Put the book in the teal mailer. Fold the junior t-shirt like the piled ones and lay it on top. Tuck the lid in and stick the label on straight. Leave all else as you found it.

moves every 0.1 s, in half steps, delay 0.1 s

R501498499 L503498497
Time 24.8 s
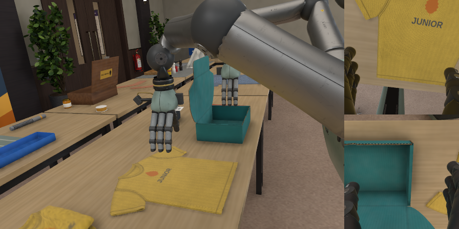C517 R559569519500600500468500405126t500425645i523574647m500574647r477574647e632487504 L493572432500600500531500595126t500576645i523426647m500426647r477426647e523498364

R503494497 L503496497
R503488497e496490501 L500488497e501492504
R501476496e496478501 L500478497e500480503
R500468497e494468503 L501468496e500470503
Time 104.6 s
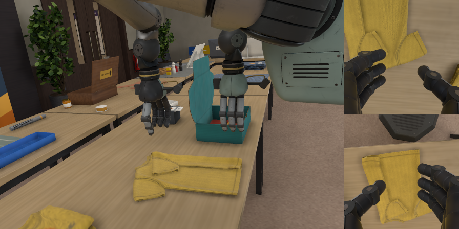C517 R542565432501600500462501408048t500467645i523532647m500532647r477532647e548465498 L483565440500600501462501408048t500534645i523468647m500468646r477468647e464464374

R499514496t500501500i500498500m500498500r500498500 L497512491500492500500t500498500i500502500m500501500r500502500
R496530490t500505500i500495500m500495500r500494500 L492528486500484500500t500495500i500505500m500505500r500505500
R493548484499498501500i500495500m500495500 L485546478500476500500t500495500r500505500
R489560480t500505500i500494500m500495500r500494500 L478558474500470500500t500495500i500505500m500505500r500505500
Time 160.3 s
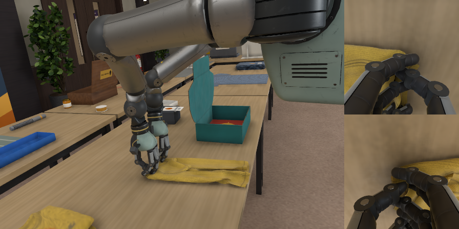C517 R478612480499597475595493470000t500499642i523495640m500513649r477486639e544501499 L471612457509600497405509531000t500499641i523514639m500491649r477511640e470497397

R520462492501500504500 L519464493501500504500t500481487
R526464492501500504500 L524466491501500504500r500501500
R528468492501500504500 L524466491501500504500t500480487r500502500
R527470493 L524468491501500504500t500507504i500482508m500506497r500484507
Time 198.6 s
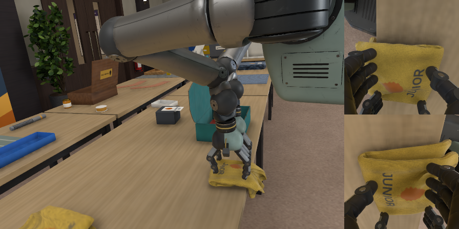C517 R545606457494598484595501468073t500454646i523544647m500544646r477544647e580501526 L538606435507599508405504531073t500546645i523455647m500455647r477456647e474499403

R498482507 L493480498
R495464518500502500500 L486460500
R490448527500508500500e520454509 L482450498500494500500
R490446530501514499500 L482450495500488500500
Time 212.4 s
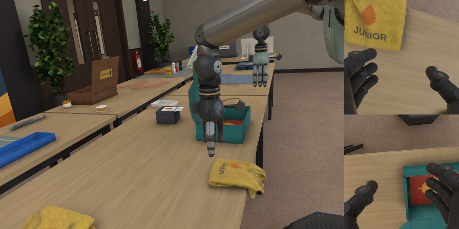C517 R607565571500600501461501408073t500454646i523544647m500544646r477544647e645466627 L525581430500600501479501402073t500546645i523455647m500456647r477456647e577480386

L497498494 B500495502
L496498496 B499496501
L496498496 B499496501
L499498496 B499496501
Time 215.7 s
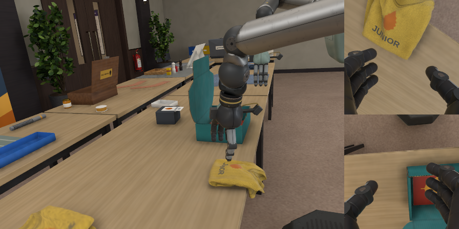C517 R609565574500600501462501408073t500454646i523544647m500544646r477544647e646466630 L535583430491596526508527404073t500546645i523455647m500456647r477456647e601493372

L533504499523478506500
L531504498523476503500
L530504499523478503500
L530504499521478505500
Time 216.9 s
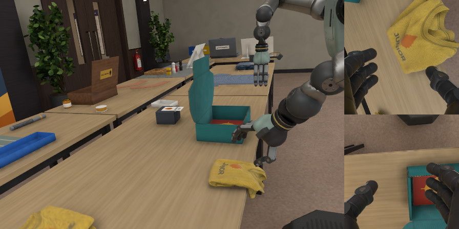C517 R609565574500600501462501408073t500454646i523544647m500544646r477544647e646466630 L553588431458572555541570441073t500546645i523455647m500456647r477456647e636488362

L535528502515480519500
L532528502515480519500e483514500
L531524503514480517500e449512502
L530522502512482516500e408512511
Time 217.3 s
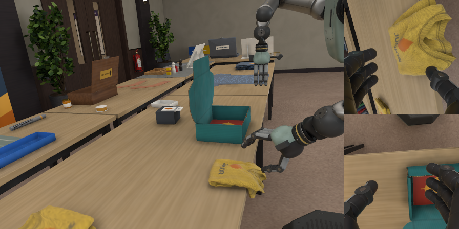C517 R609565574500600501462501408073t500454646i523544647m500544646r477544647e646466630 L559594431441559556539581456073t500546645i523455647m500456647r477456647e637491361

L527518502512482516500e372526523
L525518500512484516500
L524518502512484516500
L517512503510486513500
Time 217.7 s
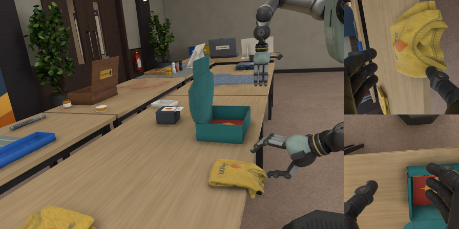C517 R608565574500600501462501408073t500454646i523544647m500544646r477544647e646466630 L565599431429547552535588468073t500546645i523455647m500456647r477456647e615496366

L515510505508490509500
L514508506508492509500e480552519
L513508507505492509500e500548511
L515510505505492509500e517544503
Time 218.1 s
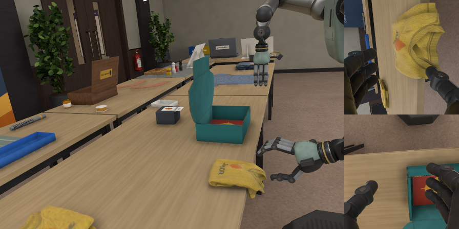C517 R609565574500600501462501408073t500454646i523544647m500544646r477544647e646466630 L568601431422538549531592477073t500546645i523455647m500456647r477456647e604509372

L514508506507492507500e527540499
L514510506506492506500e534534495
L513508502504492507500e538530494
L513508502504494507500e540530495
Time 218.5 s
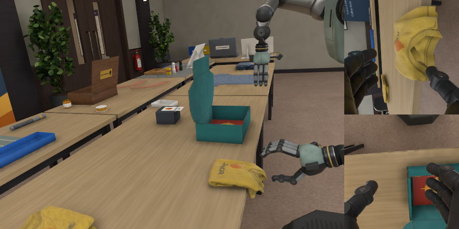C517 R609565574500600501462501408073t500454646i523544647m500544646r477544647e646466630 L570604432417532546528595483073t500546645i523455647m500456647r477456647e610517372

L511508503506494506500e538528496
L513512504507492507500e547538499
L515524505508488517500e575564508
L518536505509486524500e600590523
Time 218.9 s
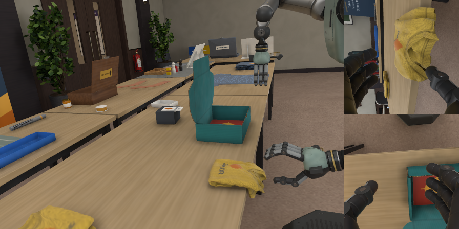C517 R609565574500600501462501408073t500454646i523544647m500544646r477544647e646466630 L573606432414526543524597489073t500546645i523455647m500456647r477456647e619524371

L520544503511486526500e608596537
L517542503509486524500e600588549
L513532502508488520500e578570550
L508522500505492514500e552546539
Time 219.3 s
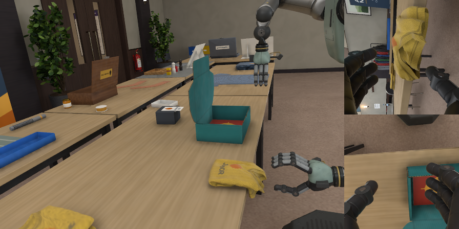C517 R609565574500600501462501408073t500454646i523544647m500544646r477544647e646466630 L576615433406505534505600498073t500546645i523455647m500456647r477456647e644547381

Le525522520
L503502500
hold
hold
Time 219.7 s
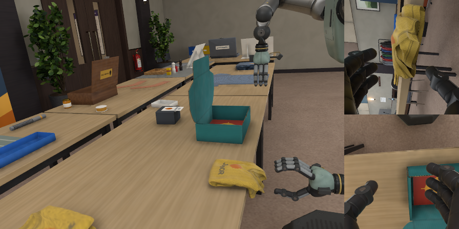C517 R609565574500600501462501408073t500454646i523544647m500544646r477544647e646466630 L577617433405500532500600500073t500546645i523455647m500456647r477456647e648550384

L494500503
L487500507e501502501
L477502511e507504504
L470504515e507508507
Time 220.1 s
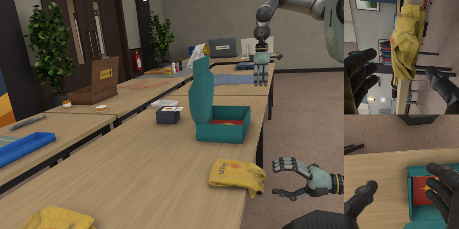C517 R609565574500600501462501408073t500454646i523544647m500544646r477544647e646466630 L575617434405500532500600500073t500546645i523455647m500456647r477456647e648550384

L466506516e505510509
L464506518e507510510
L466504516e504510510
L466502513
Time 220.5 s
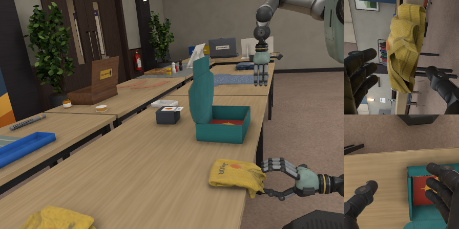C517 R609565574500600501462501408073t500454646i523544647m500544646r477544647e646466630 L567619437405500532500600500073t500546645i523455647m500456647r477456647e649552386

L464500515
L466498513
L472498511
L480496508
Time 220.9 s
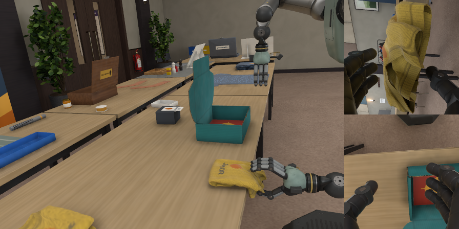C517 R609565574500600501462501408073t500454646i523544647m500544646r477544647e646466630 L559619440405500532500600500073t500546645i523455647m500456647r477456647e647554388

L490492504
L499488501
L503486500
L506486500
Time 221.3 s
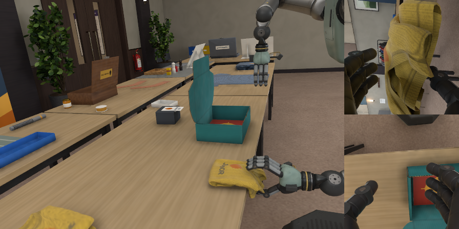C517 R609565574500600501462501408073t500454646i523544647m500544646r477544647e646466630 L557618441405500532500600500073t500546645i523455647m500456647r477456647e645554387

L511486497
L514488495
L516486493
L519482493
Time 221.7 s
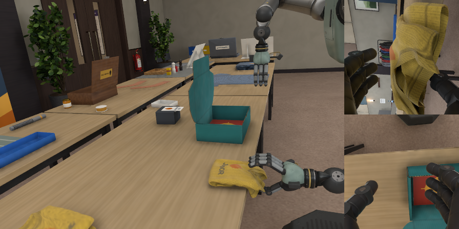C517 R609565574500600501462501408073t500454646i523544647m500544646r477544647e646466630 L559615440405500532501600500073t500546645i523455647m500456647r477456647e646551385

L516480493
L511482495
L509482497
L506480500
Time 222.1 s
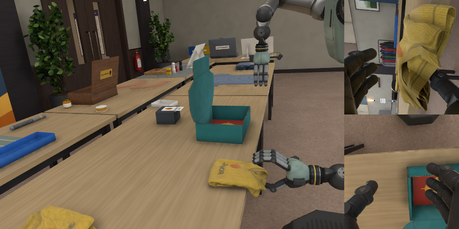C517 R609565574500600501462501408073t500454646i523544647m500544646r477544647e646466630 L562612439405500532501600500073t500546645i523455647m500456647r477456647e646548382

L503484500
L500488500
L499494501
hold
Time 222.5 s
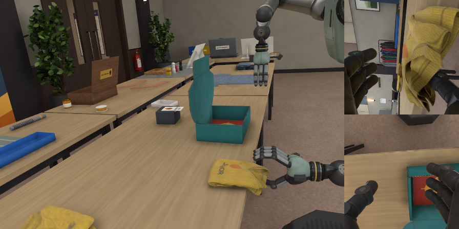C517 R609565574500600501462501408073t500454646i523544647m500544646r477544647e646466630 L562609439405500532501600500073t500546645i523455647m500456647r477456647e646546381

hold
L503498500
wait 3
L500502503t500499500i500502500m500502500r500501500
L497506503t500496500i500505500m500505500r500505500
L499506501
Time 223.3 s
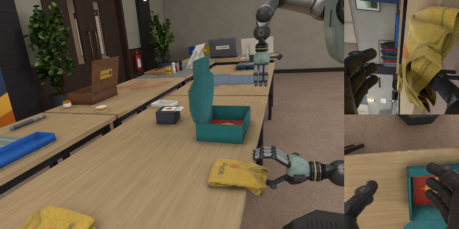C517 R609565574500600501462501408073t500454646i523544647m500544646r477544647e646466630 L562609440405500532500600500072t500546645i523456647m500456647r477456647e646547381

L499506501t500496500i500505500m500505500r500505500
L497508500t500496500i500505500m500505500r500505500
L497506500t500496500i500505500m500505500r500505500
L497506500t500495500i500505500m500505500r500505500
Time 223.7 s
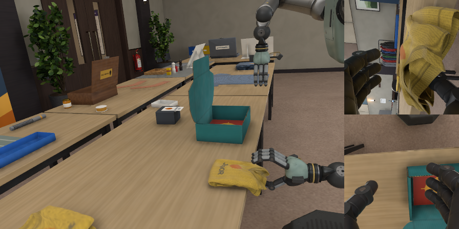C517 R609565574500600501462501408073t500454646i523544647m500544646r477544647e646466630 L561611440405500532500600500063t500542645i523461647m500462647r477462647e646548382

L497506500t500495500i500505500m500505500r500505500
L497508503t500495500i500505500m500505500r500505500
L499508504t500495500i500505500m500505500r500506500
L500506503t500495500i500505500m500505500r500506500
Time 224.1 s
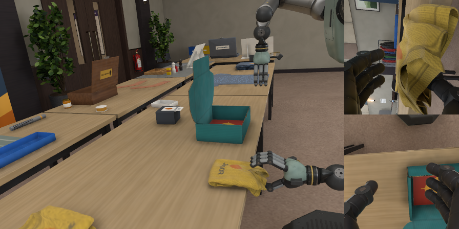C517 R609565574500600501462501408073t500454646i523544647m500544646r477544647e646466630 L560613440405500532500600500052t500537645i523467647m500467647r477467647e646549383

L499506501t500494500i500505500m500506500r500506500
L499508501t500494500i500505500m500506500r500506500
L497508503t500494500i500505500m500506500r500506500
Lt500494500i500505500m500506500r500506500
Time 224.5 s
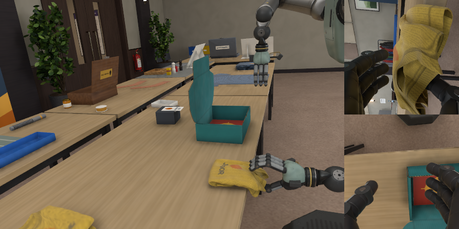C517 R609565574500600501462501408073t500454646i523544647m500544646r477544647e646466630 L559615440405500532500600500040t500531645i523473647m500474647r477474647e646551385

Lt500494500i500505500m500506500r500506500
Lt500494500i500505500m500506500r500506500
Lt500494500i500505500m500506500r500506500
Lt500494500i500505500m500506500r500506500
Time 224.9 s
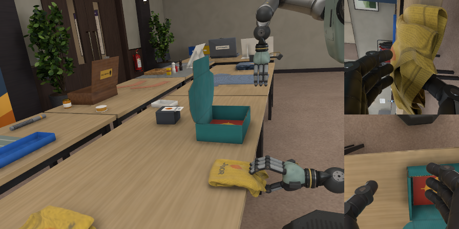C517 R609565574500600501462501408073t500454646i523544647m500544646r477544647e646466630 L559616440405501532501600500028t500526645i523479647m500481647r477481647e646551385

Lt500494500i500505500m500506500r500506500
Lt500494500i500505500m500506500r500506500
Lt500493500i500505500m500506500r500507500
Lt500493499i500506499m500506499r500507499
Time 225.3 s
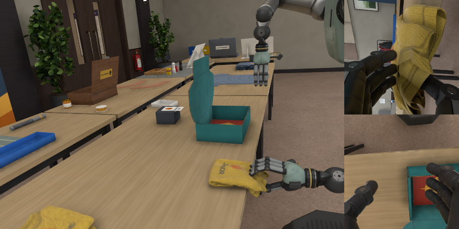C517 R609565574500600501462501408073t500454646i523544647m500544646r477544647e646466630 L559616441405501532501600500016t500522646i523485647m500488647r477488647e646551385

Lt500493499i500506500m500506500r500507499
Lt500493499i500505500m500506500r500507499
Li500505500m500505500r500506499
Lt500494499i500505500m500506499r500506499
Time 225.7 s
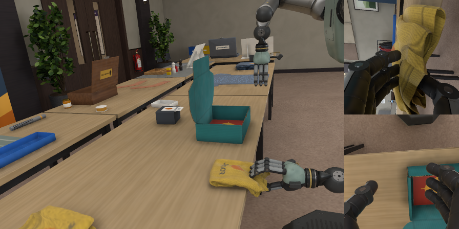C517 R609565574500600501462501408073t500454646i523544647m500544646r477544647e646466630 L559616441405501532501600500005t500517645i523491647m500494647r477494647e646551385

Lt500493499i500505500
Lt500498499i500505500
Lt500495498i500501499m500504498r500504498
Lt500491496i500503498m500506497r500506497
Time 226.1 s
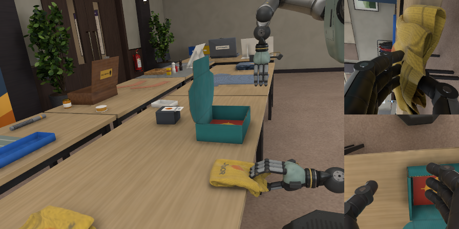C517 R609565574500600501462501408073t500454646i523544647m500544646r477544647e646466630 L560615440405501532501600500004t500517646i523496647m500496648r477496648e646551385

Lt500487495i500504497m500508496r500508496
L501494499t500485494i500505497m500509496r500509496
L506490497
L507488499i500504499
L507486499i500503499r500507497
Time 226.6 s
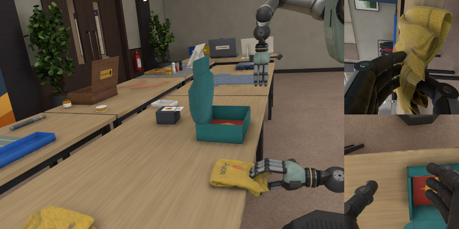C517 R609565574500600501462501408073t500454646i523544647m500544646r477544647e646466630 L560614440405500532500600500003t500516645i523498645m500495647r477498647e646551384

L506482497499500496500t500487495
L504478499496500490500
L500478500496500490500
L497482500496500490500
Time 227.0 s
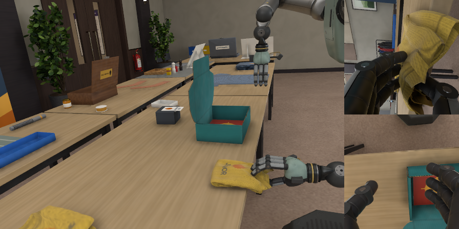C517 R609565574500600501462501408073t500454646i523544647m500544646r477544647e646466630 L560611440405504532504600499003t500516645i523499645m500495648r477500646e645546381

L491478503496502487500
L490472504495502486500
L490472507495502486500
L489472508495502483500
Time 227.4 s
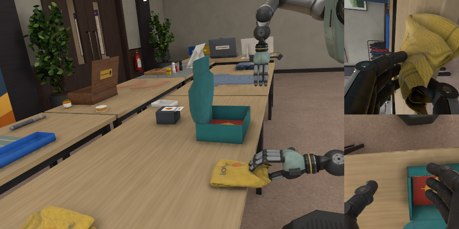C517 R609565574500600501462501408073t500454646i523544647m500544646r477544647e646466630 L558606440407516532515599494003t500516645i523499645m500495648r477501646e639536374

L489472505495502483500
L489472503493502484500
L490472504493502484500
L491472505496502484500
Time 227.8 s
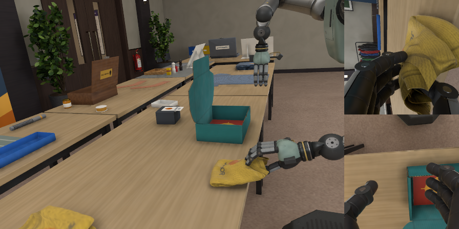C517 R609565574500600501462501408073t500454646i523544647m500544646r477544647e646466630 L556602441409527533525596490003t500516645i523499645m500495648r477501646e633528370

L493478504496502487500
L496482504496502490500
hold
hold
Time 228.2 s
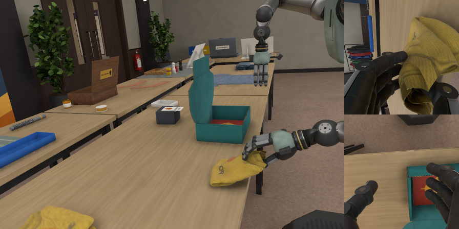C517 R609565574500600501462501408073t500454646i523544647m500544646r477544647e646466630 L554597442413537533535593487003t500516645i523499645m500495648r477501646e625518367

hold
hold
hold
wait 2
Le487496501
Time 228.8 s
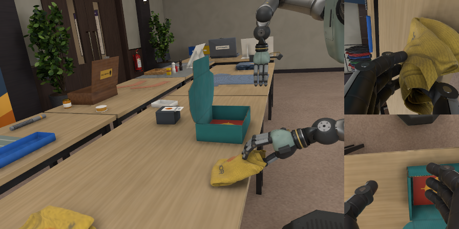C517 R609565574500600501462501408073t500454646i523544647m500544646r477544647e646466630 L554597442413538533535593487003t500516645i523499645m500495648r477501646e624518367

Le474496505
Le473496507
Le474496505
Le477496505
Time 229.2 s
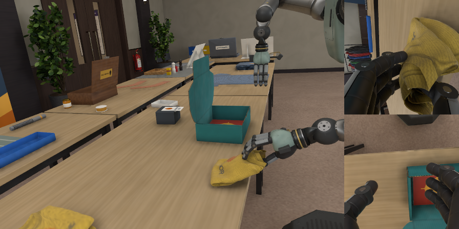C517 R608565574500600501462501408073t500454646i523544647m500544646r477544647e646466630 L554597442413538533535593487003t500516645i523499645m500495648r477501646e620517368

Le477496505
hold
Le483498505
Le477498508
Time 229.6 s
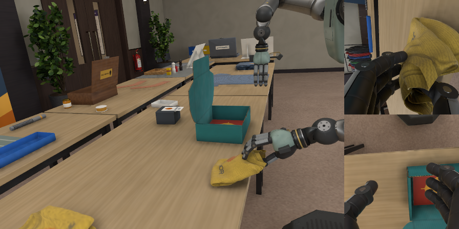C517 R609565574500600501462501408073t500454646i523544647m500544646r477544647e646466630 L554597442413538533535593487003t500516645i523499645m500495648r477501646e616516369

hold
Le483498505
L503498500
Le481498507
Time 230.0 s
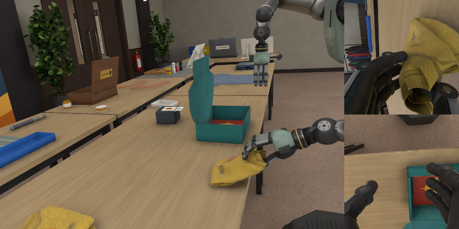C517 R609565574500600501462501408073t500454646i523544647m500544646r477544647e646466630 L554597442413538533535593487003t500516645i523499645m500495648r477501646e612516370

hold
Le480498508
hold
Le483500508
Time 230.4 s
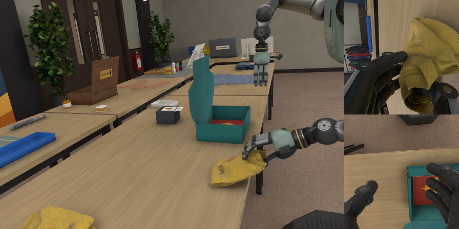C517 R609565574500600501462501408073t500454646i523544647m500544646r477544647e646466630 L554597442413538533535593487003t500516645i523499645m500495648r477501646e609515372

Le481500510
L497494503500502500500
L491488505497506497500
L481480510496512493500
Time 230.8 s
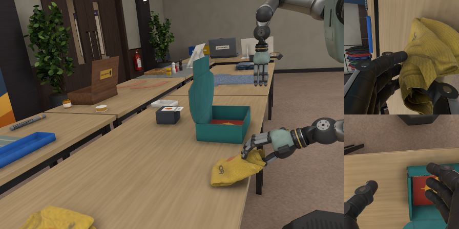C517 R609565574500600501462501408073t500454646i523544647m500544646r477544647e646466630 L553597443414538534536592486003t500516645i523499645m500495648r477501646e606514373

L471472514495518491500
L466470516493520490500
L463468519495522489500
L463466519495524489500
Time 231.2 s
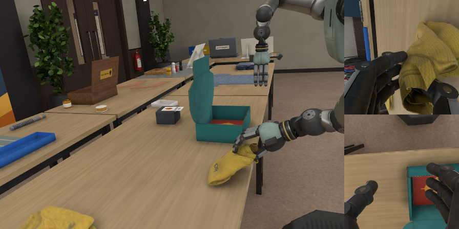C517 R609565574500600501462501408073t500454646i523544647m500544646r477544647e646466630 L547592446421545542539589478003t500516645i523499645m500495648r477501646e607503370

L464466518492522489500
L464468515492522489500
L464470515493522487500
L467472512493524490500
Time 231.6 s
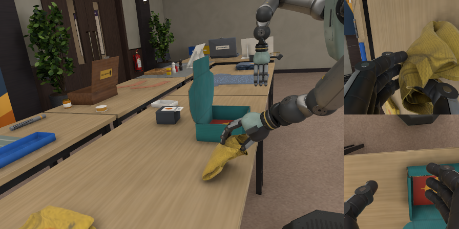C517 R609565574500600501462501408073t500454646i523544647m500544646r477544647e646466630 L538585450433553552541585466003t500516645i523499645m500495648r477501646e611491367

L476476512494524494500
L486480514496524496500
L490482513497524497500
L491484514499526499500
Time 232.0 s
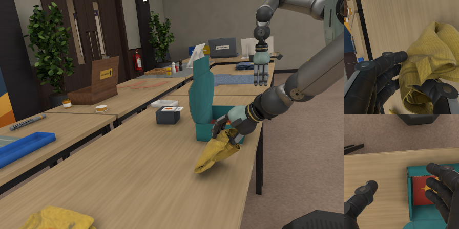C517 R608565574500600501462501408073t500454646i523544647m500544646r477544647e646466630 L534581453446558560538581456003t500515645i523499645m500495648r477501646e612488367

L491486514499526499500
L490486515496526499500
L490486515497526500500
L490486515499526499500
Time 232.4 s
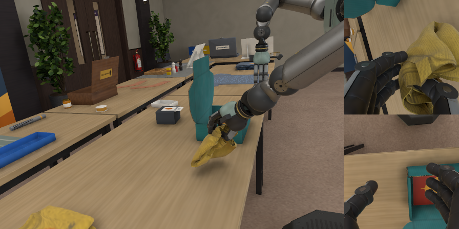C517 R609565574500600501462501408073t500454646i523544647m500544646r477544647e646466630 L531578456459560569530580448003t500515645i523499645m500495648r477501645e610489368

L490486515499524499500
L490486515497524500500
L493488515496526499500
L494488517496526499500
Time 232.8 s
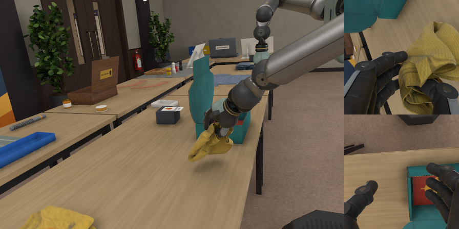C517 R609565574500600501462501408073t500454646i523544647m500544646r477544647e646466630 L529576459473561574520579442003t500515645i523499645m500495648r477502645e607492369

L491486517497526500500
L490486515497526500500
L490486515497524500500
L491486517497524497500
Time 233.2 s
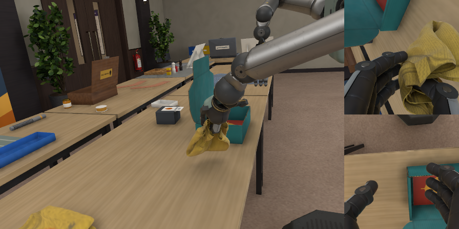C517 R609565574500600501462501408073t500454646i523544647m500544646r477544647e646466630 L527574463488563577509578438003t500515645i523499645m500495648r477502645e601497372

L491486517497526497500
L494482523497526500500e454516533
L502478531496524501500
L509474541496522501500
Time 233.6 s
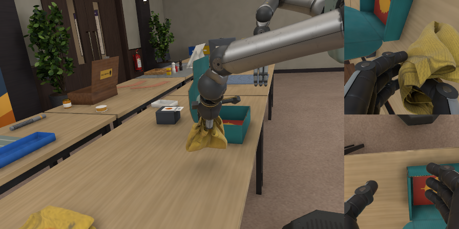C517 R608565574500600501462501408073t500454646i523544647m500544646r477544647e646466630 L525571467502564577498577436003t500515645i523499645m500495648r477502645e593501378

L517470550494520500500
L522466554494518500500
L522462557496520501500
L522462557496520501500
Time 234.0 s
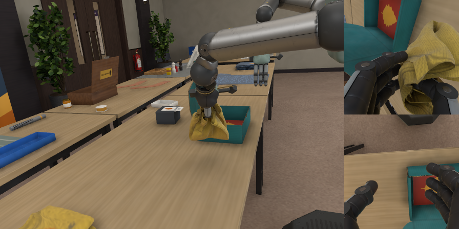C517 R609565574500600501462501408073t500454646i523544647m500544646r477544647e646466630 L529565477513567573488574434003t500515645i523499645m500495648r477502645e585502384

L520464558494520503500
L523464558493520501500e460488545
L524462554494520500500e460480545
L524466554496516501500
